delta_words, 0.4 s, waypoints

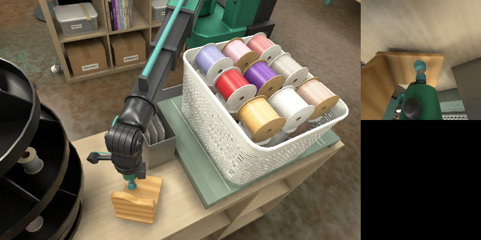R -69 650 285, 5 99 -12, -7 12 99, 0. Camera 1450, 8 77 63, 99 -10 0

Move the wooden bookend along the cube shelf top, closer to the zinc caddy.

R right 5 down 2 near 10 ccw 13
